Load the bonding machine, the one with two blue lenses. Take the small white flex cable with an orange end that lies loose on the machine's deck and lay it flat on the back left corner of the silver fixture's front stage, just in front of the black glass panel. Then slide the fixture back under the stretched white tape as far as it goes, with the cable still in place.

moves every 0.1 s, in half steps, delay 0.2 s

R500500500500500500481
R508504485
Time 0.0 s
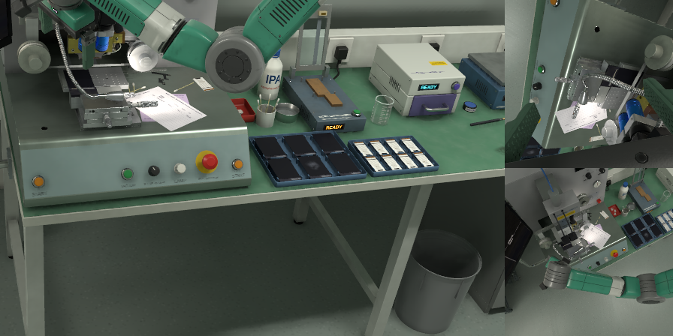C534 R437676596497593536424475559110e518650555

R519510464500500500460
R544524460500516508468
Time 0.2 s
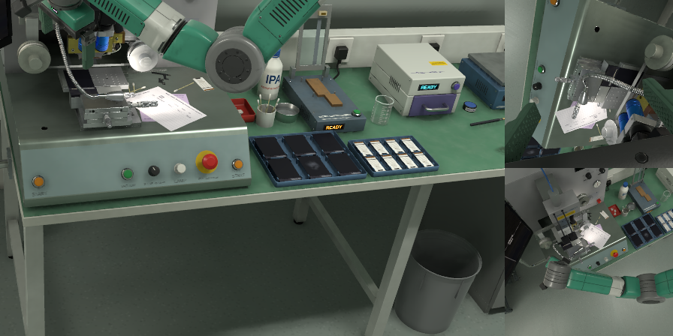C534 R437676596497593536424475559098e518650555

R573538479502540523469
R594548514501558531500
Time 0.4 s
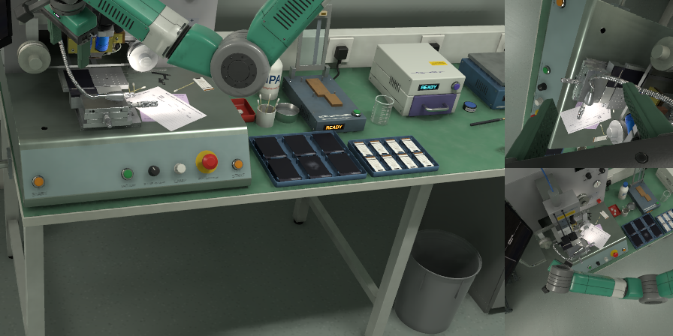C534 R439677591497593536424475560060e520651554

R597548544498562534500
R592546565498558534500
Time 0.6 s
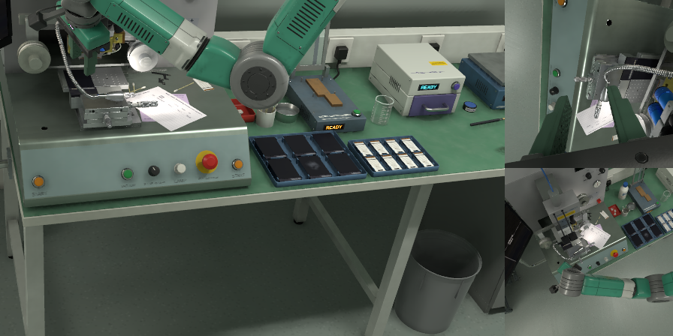C534 R448682590494593537438467572039e529656555

R590544575497552530500
R584544580497546527500
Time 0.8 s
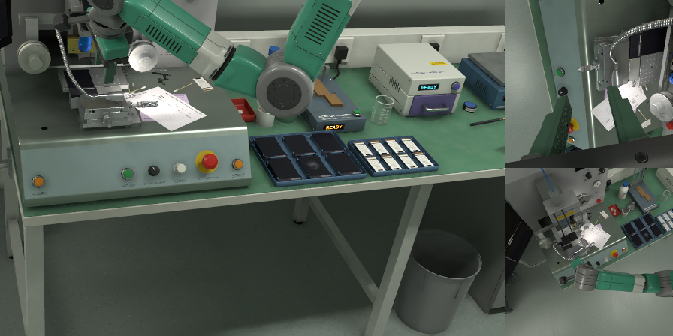C534 R458687596491592538460461583039e541660558

R581542586497544527500
R578542588496542525500
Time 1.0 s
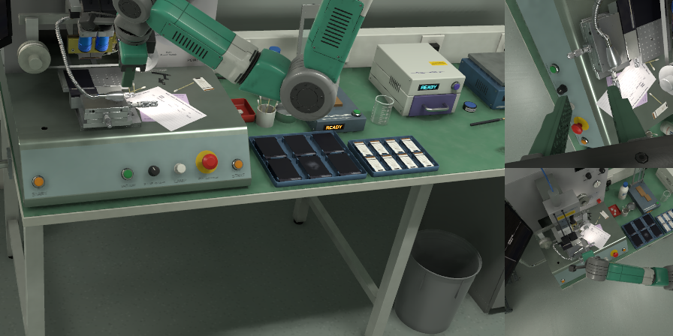C534 R467691604488591540480459589039e552663562

R575540591496540525500e581496526
R569540594497536524500e571492522
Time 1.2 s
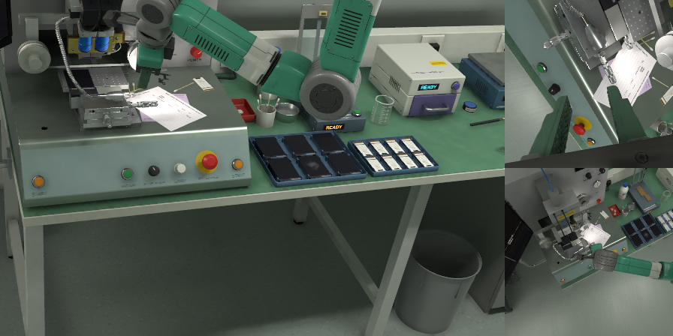C534 R475696613486590541498459591039e562663566

R568540595497536524500
R566540596495536524500
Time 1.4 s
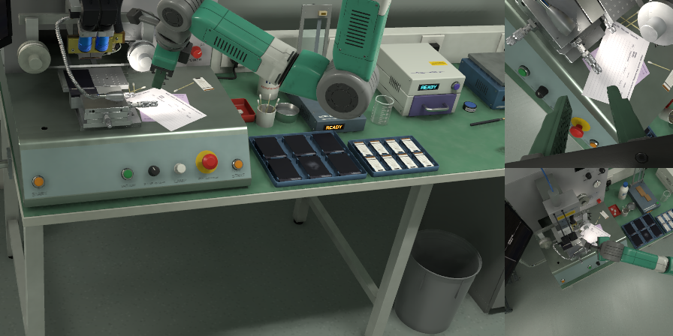C534 R483700622484589542515461591039e571663569

R563542599495536524500
R559542603493536525500
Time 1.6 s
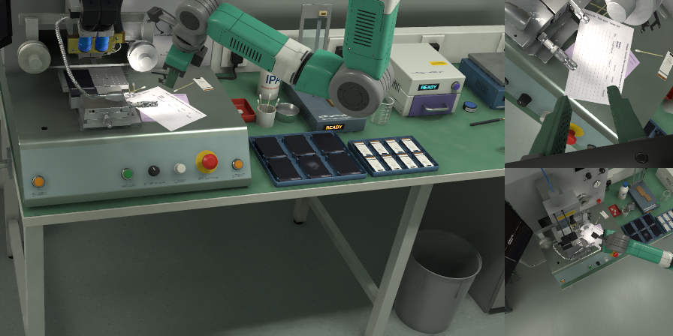C534 R489704632482589543530464588039e577662570

R555542602495536527500
R549542604495538527500
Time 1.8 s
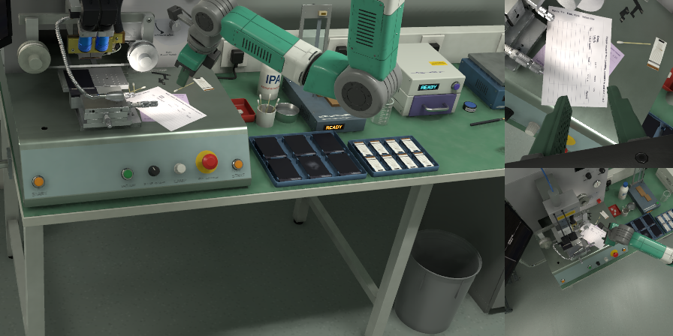C534 R496709643480588543544469584039e580662570

R546544607495538527500
R536544608493538528500
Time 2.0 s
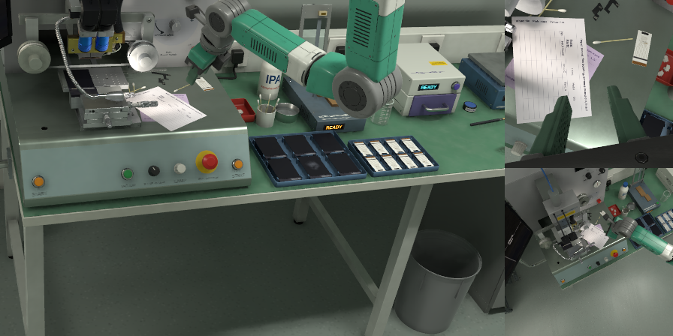C534 R502713653477587544557476578039e579662569

R532542603492538527500
R520536587492534524500
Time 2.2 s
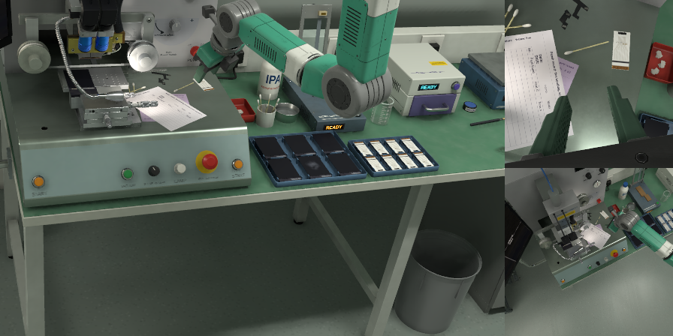C534 R506718664475586545570484570039e574662568

R510526564495526518500
R504516537498514510500
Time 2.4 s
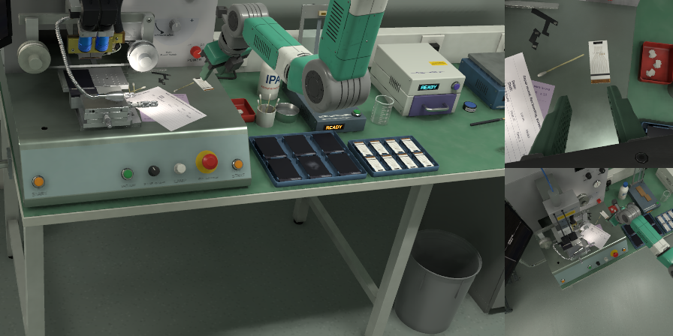C534 R510722675473585546580493560039e565663569

R499506514498506504500
R497502503
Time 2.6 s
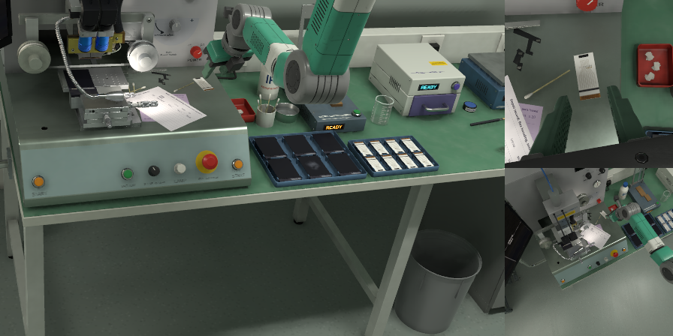C534 R511724680471584546585499553039e556662571

hold
hold
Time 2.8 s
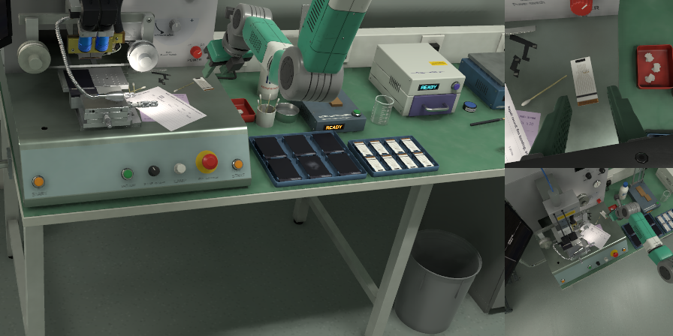C534 R511725681471584546585501552039e553662572

R490512512e464494508
R479524525e437486520
R467530532
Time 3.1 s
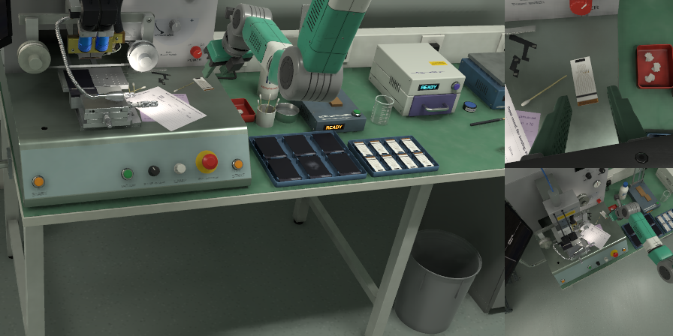C534 R511725681471584546585500552039e553662573

R472532534501502499500
R478528526
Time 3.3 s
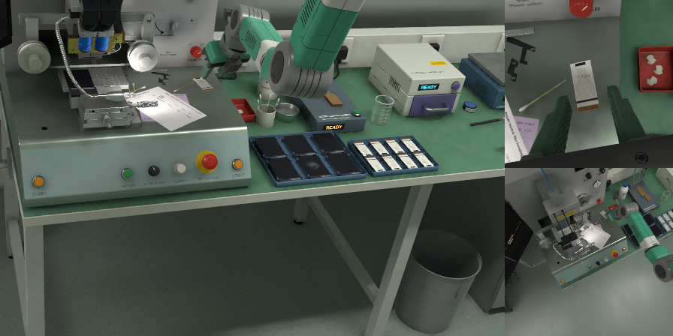C534 R508727684471584546585501552039e546661574

R487522515
R495516507
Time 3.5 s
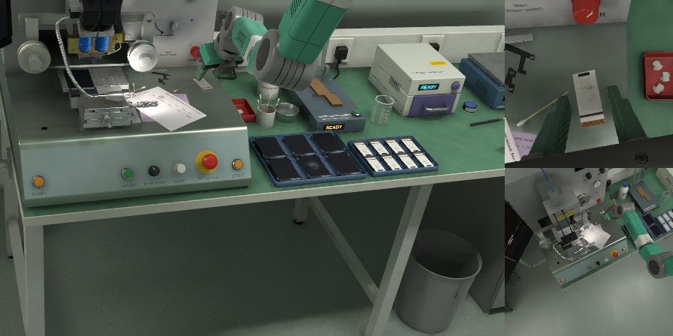C534 R506731687471584546585500552039e540658579

R497510503
R499506499
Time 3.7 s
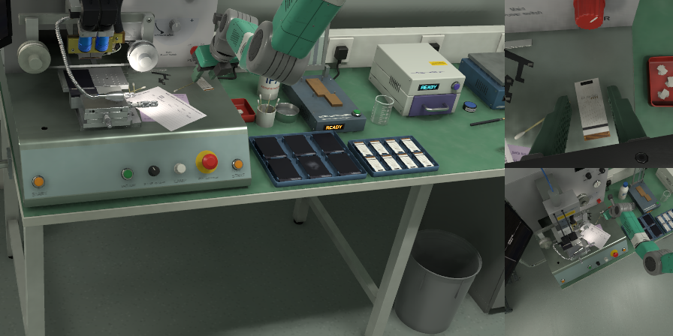C534 R504733689472584547586500552039e537657581

R500506500
R500504500
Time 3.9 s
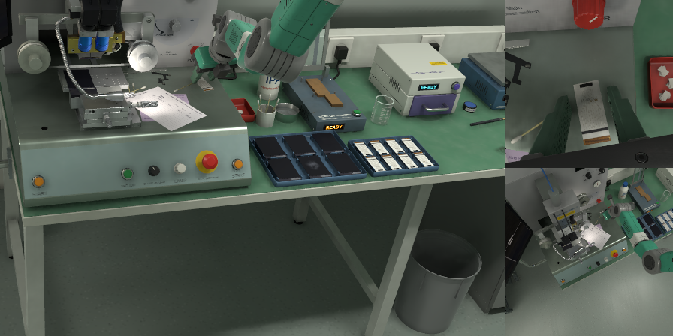C534 R504734690472584547586500552039e536657582

hold
hold
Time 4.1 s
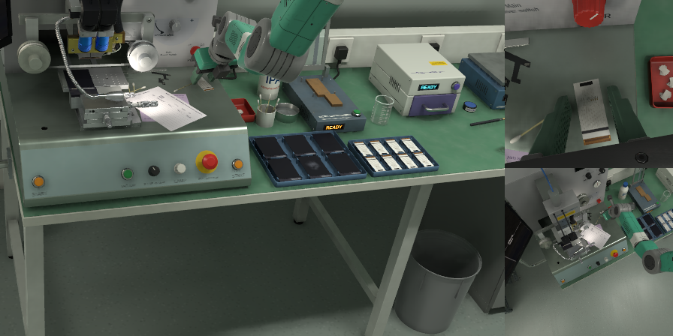C534 R504735689472584547586500552039e536657582

R500504500500500500487
hold
hold
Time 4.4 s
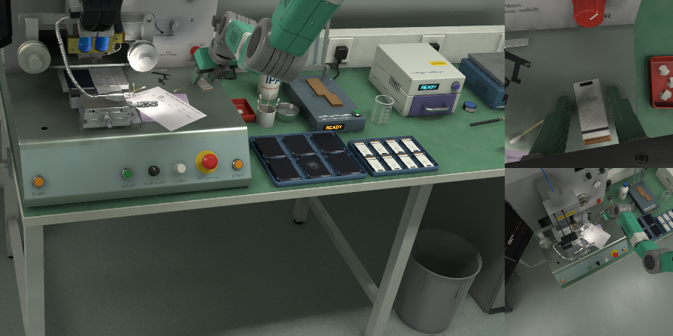C534 R504735689472584547586500552039e537657582

hold
hold
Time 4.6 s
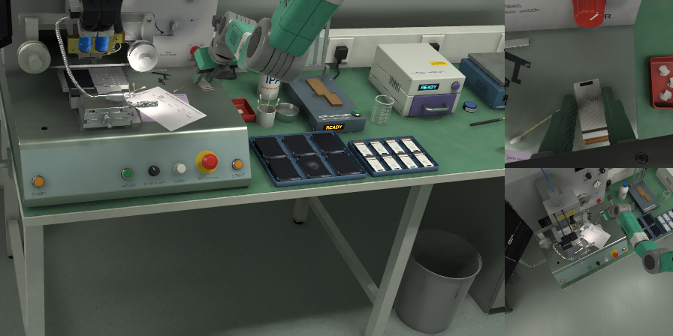C534 R504735690472584547586500552028e537657582

hold
R499482493
R495462483
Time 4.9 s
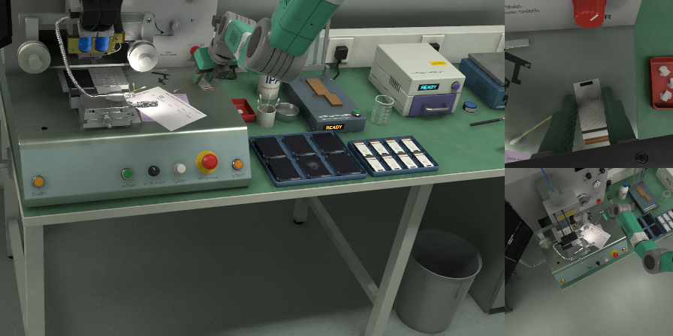C534 R504735690471583547586500552028e537657582

R490446468500498500500
R489442453499496501500
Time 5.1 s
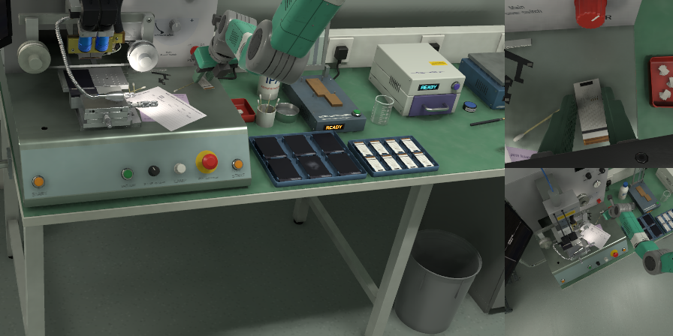C534 R503732689472584547586500552028e537657581

R486440434499494501500
R481440420499492501500
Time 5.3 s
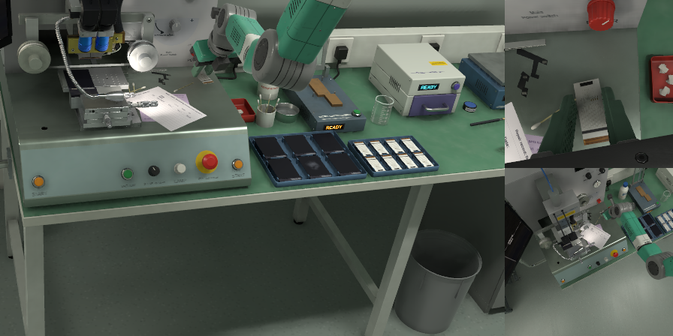C534 R502726685471584547585500552028e540659577

R478442414499492501500
R476444411499492501500
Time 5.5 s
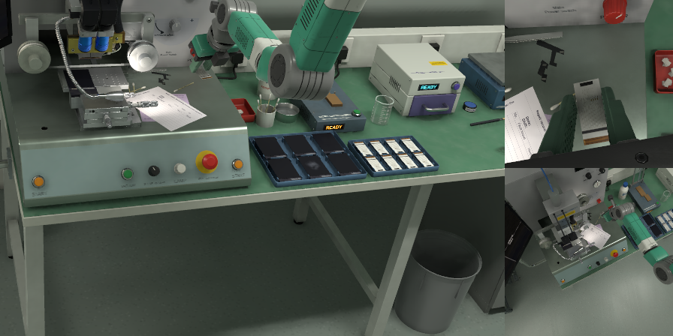C534 R501720678470584546584500554028e548661572

R470452408497492503500
R463460403497490503500e582492507
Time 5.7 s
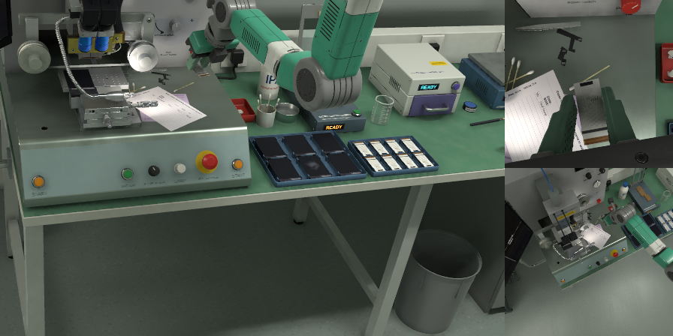C534 R499714669469584545583500556028e561663570

R455472403497490503500
R449482406499492501500
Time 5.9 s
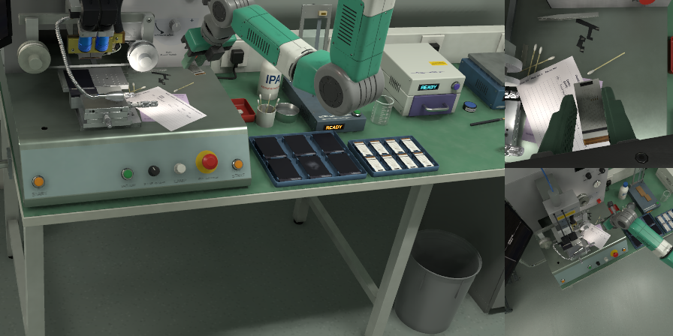C534 R496709659467584544581501558028e571663570

R450490413499494501500
R457496429499494501500
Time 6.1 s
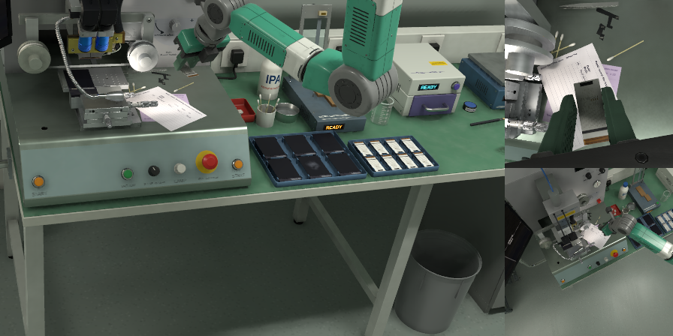C534 R491707650466584542579502561028e577662570

R468498448
R478498464499496501500
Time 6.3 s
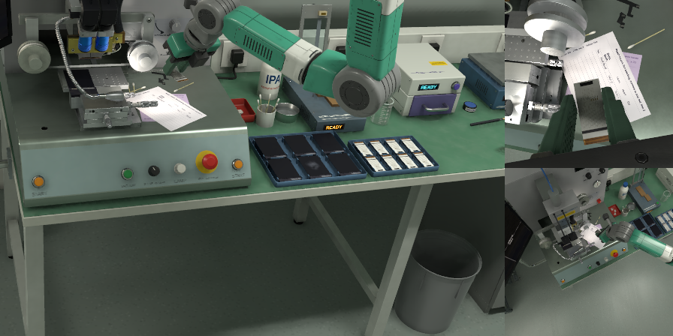C534 R486706641465584542578502562028e579662570

R488498481
hold
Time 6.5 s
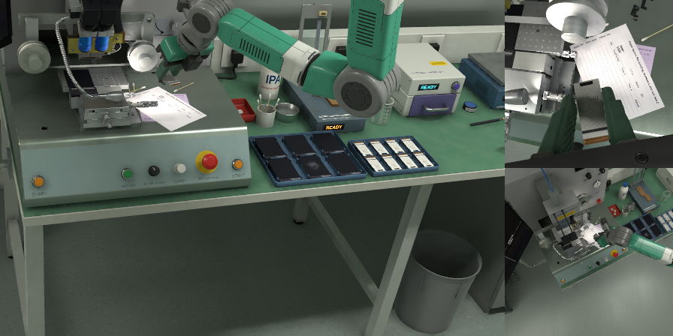C534 R483705636464584541577503563028e579662570

hold
hold
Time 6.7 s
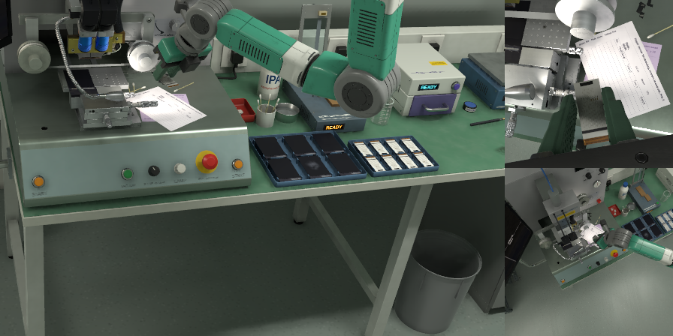C534 R482705635463584540577503564028e580662570

R477498507508504509500
R453494511516508521500
R436490513520512525500
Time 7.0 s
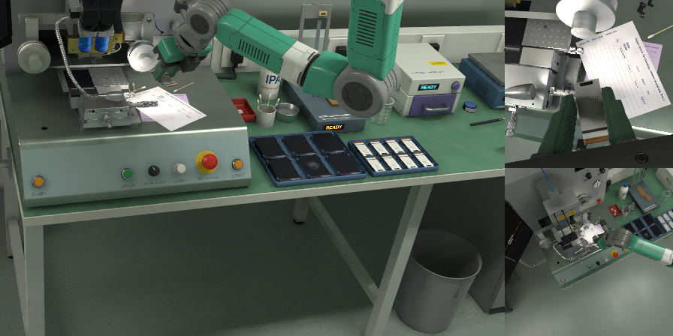C534 R482705635463584540577503564028e579662570

R434492514523514525500
R429494514524514524500
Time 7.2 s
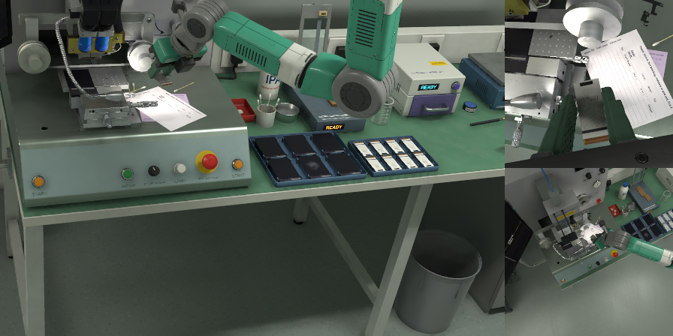C534 R477705636459579545578505562028e578662569

R430500510522514524500
R432504505518514519500
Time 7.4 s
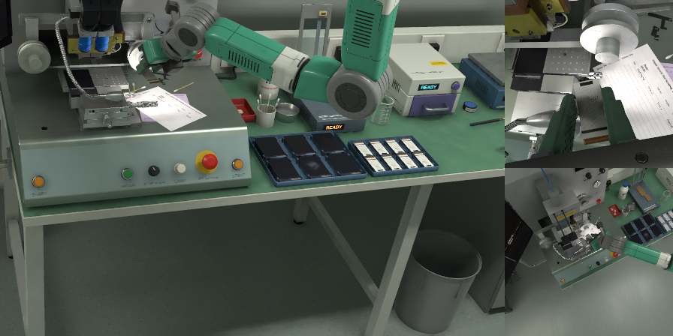C534 R470704637455572553581507559028e575662568

R438510503511514515500
R443516497504512507500
